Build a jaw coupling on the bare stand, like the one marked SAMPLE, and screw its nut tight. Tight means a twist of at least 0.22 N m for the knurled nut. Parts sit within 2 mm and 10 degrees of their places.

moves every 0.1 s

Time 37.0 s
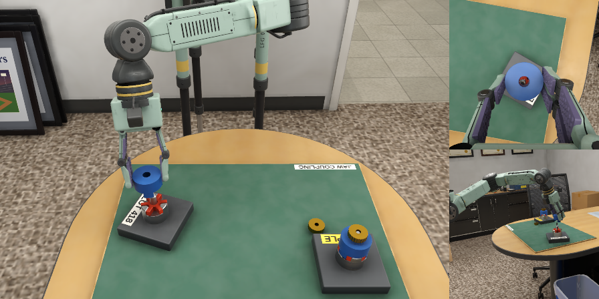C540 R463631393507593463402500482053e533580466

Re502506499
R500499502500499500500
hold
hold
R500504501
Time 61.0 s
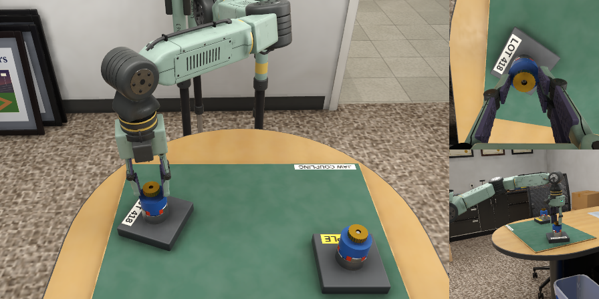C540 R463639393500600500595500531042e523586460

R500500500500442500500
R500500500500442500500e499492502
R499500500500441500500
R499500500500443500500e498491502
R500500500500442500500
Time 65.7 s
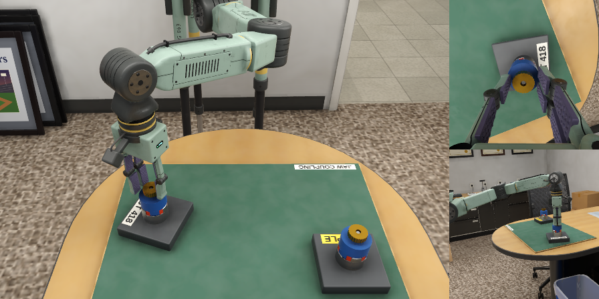C540 R463639393500600500413500549042e523595458

R501500500500496500500
R501500500500477500500e501497501
R500500500500456500500
R500500500500444500500e501497501
R500500500500441500500
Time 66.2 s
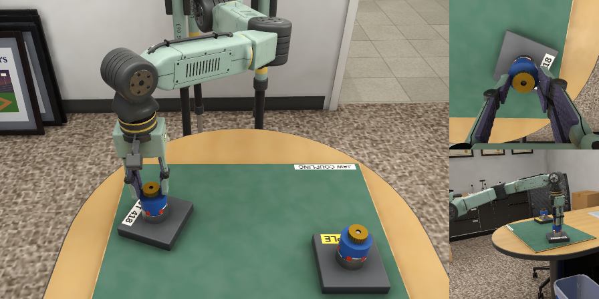C540 R463639393500600500401500488042e523594458

R501500500500442500500e501496501
R500500500500443500500
R500500500500441500500e500495501
R500500500500442500500
R501500500500442500500e501493502
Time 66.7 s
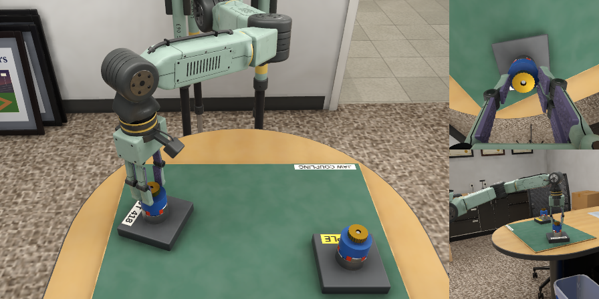C540 R463639393500600500460500408042e524593459

R500500501500441500500
R500500501500443500500
R500500500500441500500e500495501
R500500500500442500500
R499499500500441500500
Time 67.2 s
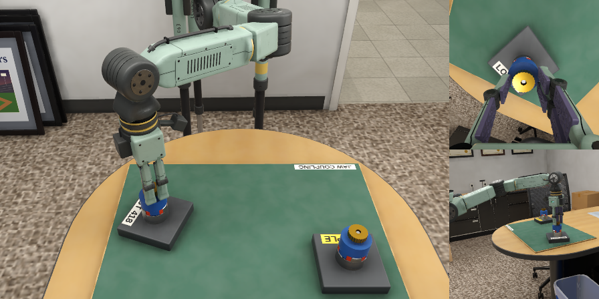C540 R463639393500600500560500420042e524590459

R500500501500442500500e500494501
R500500500500443500500
R500500500500442500500e499493501
R499500500500442500500
R500500500500442500500e499491502
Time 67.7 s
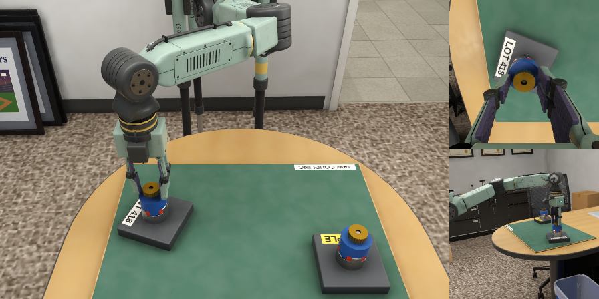C540 R463639393500600500599500510042e524587460

R500500500500442500500
R500500500500442500500
R499500500500442500500e499493502
R500500500500441500500
R500499500500442500500e498491502
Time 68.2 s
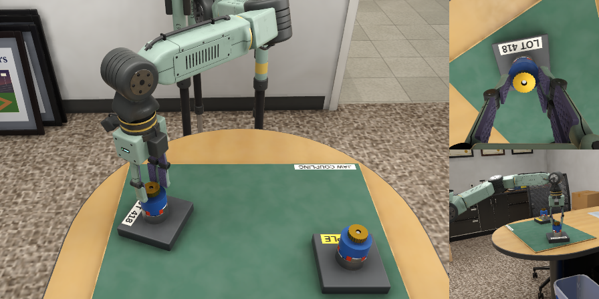C540 R463639393500600500542500591042e523584461

R500500500500442500500
R500500500500445500500e498491502
R500500500500465500500
R500500500500487500500
R500500500
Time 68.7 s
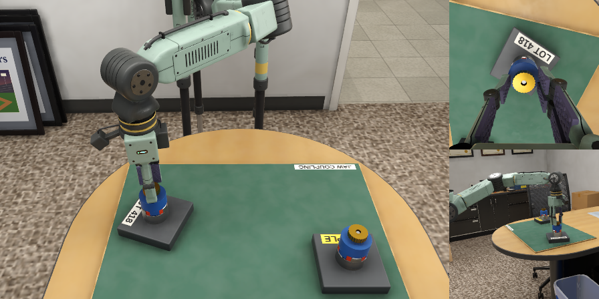C540 R463639393500600500480500598042e522580461

R500500500500500500481
hold
hold
hold
hold
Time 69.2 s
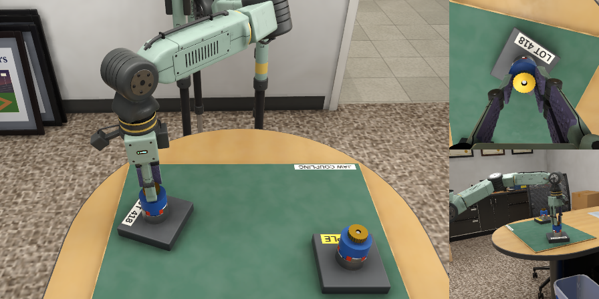C540 R463639393500600500480500598033e522580461

hold
hold
hold
R500500500500523500500
R500500500500546500500e502506499
R500500500500557500500
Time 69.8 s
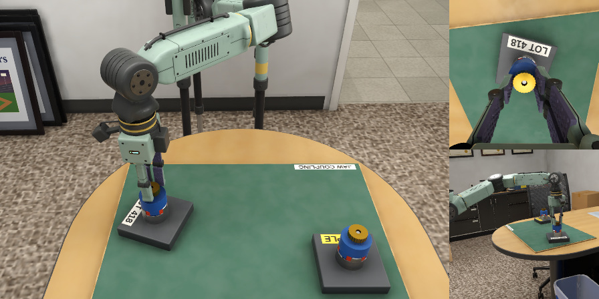C540 R463639393500600500521500598033e523582461

R500500500500559500500e502507499
R500500500500559500500
R500500500500557500500e502507499
R501500500500558500500
R501500500500558500500e502506499
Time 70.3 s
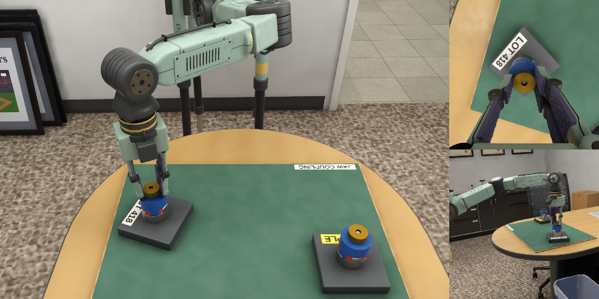C540 R463640393500600500595500531033e524586460

R500500500500558500500
R500500499500559500500e500505499
R500500499500559500500
R500500499500559500500e500505499
R500500499500559500500
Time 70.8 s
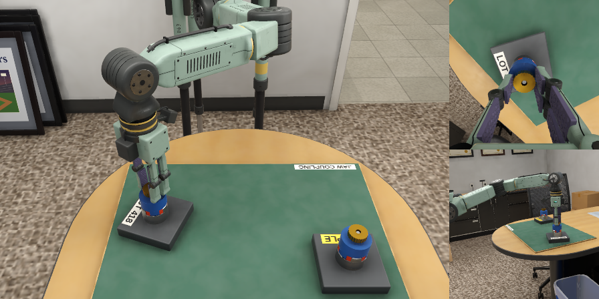C540 R463640393500600500575500433033e524589459

R500500499500558500500e500504499
R500500499500558500500
R500500499500558500500e500504499
R499500499500558500500
R499500499501558500500e498503499
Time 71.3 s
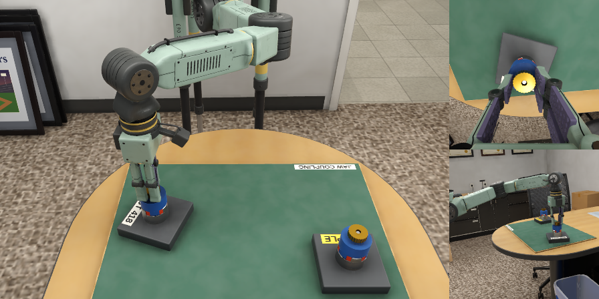C540 R463640393500600500479500402033e524592459

R499500499501557500500
R499500499500558500500e499502499
R499500499500558501500
R499500500500559501500e500503499
R499500500500558500500
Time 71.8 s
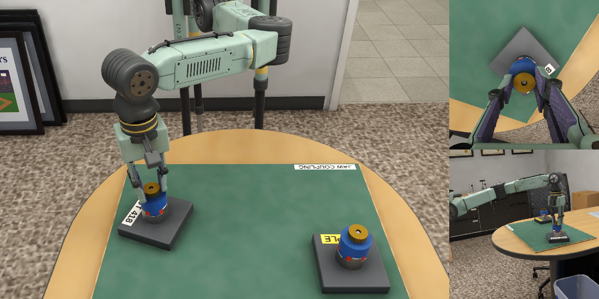C540 R463640393500600500405500468033e524594458

R499500500500558500500e500502500
R499500500500559500500
R499500500500554500514e499502499
R499500500500534500509
R500500500501513500500
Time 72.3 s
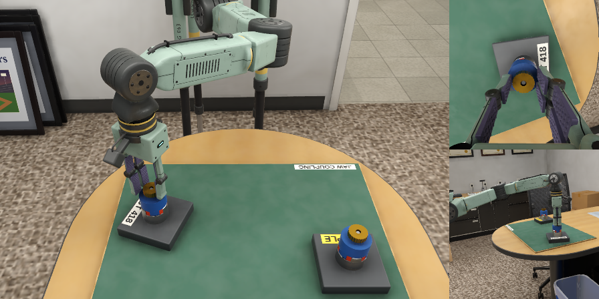C540 R463640393500600500412500547039e524595458

hold
R500500500500496500500
R500500500499477500500
R500500500500456500500e501497501
R501500500500444500500
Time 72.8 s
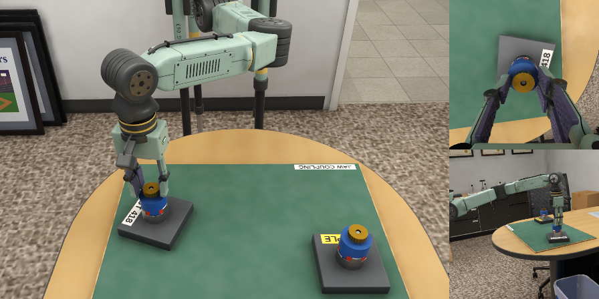C540 R463640393500600500400500510042e524595458

R501500500500443500500e501495501
R500500500500441500500
R500500500500441500500e500495501
R500500500500442500500
R501500500500443500500e501497501
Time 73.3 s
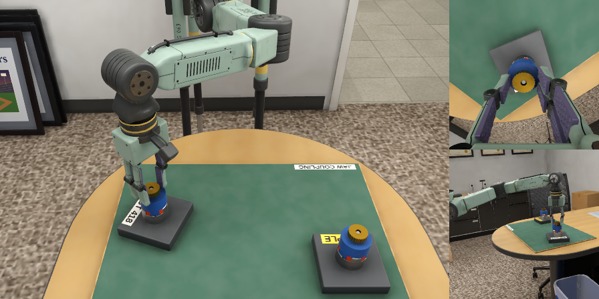C540 R463640393500600500441500419042e524593458

R500500500500442500500
R500500500500441500500e500494501
R500500501500441500500
R500499501500441500500e501494502
R500500500500443500500
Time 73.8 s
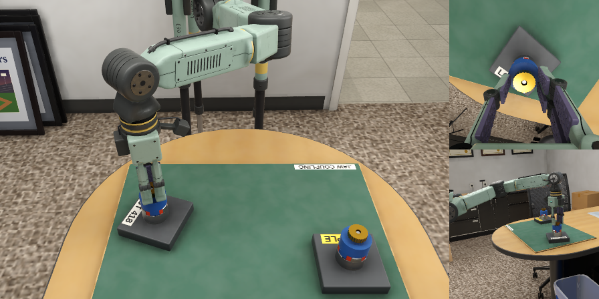C540 R463640393500600500541500409042e524591459

R500500500500442500500e499493501
R499500500500441500500
R500500500500442500500
R500500500500442500500e499493501
R500500500500442500500
